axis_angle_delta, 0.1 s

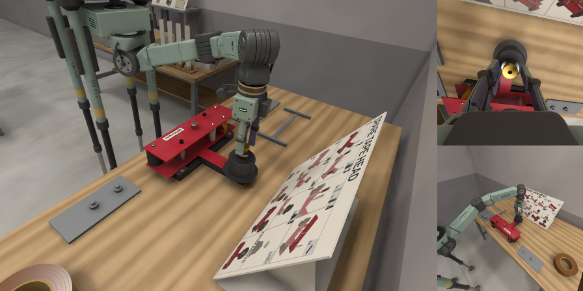R 857 -23 131, 0 0 -100, 33 -94 -1, 42. Base. Camera 1178 -444 522, -56 56 -61, 68 73 5

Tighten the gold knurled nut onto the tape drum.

position: 0.0 0.0 0.0; rotation: 0.00 0.00 1.00 15.2
